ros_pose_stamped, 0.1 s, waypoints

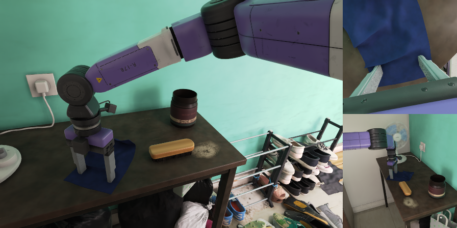R 843 -195 14, 0 0 -100, -99 -10 0, 84. Camera 496 119 443, 33 -81 -48, -92 -40 4
pose: {position: {x: 0.8427, y: -0.1952, z: 0.0136}, orientation: {x: 0.743, y: -0.669, z: -0.001, w: 0.002}}
gripper: {position: 0.0843}

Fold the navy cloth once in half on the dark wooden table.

pose: {position: {x: 0.8435, y: -0.1867, z: 0.0120}, orientation: {x: 0.655, y: -0.755, z: -0.001, w: 0.004}}
gripper: {position: 0.0844}
